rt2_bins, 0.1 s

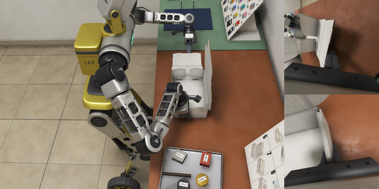R 364 -116 20, 35 6 -94, 1 -100 -6, 9. L 369 283 43, 0 -74 -67, 0 67 -74, 0. Base. Camera 298 -1066 1221, -11 67 -74, 99 8 -7

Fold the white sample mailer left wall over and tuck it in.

0 128 128 127 125 128 128 239 128 129 129 128 128 128 255 128 128 128
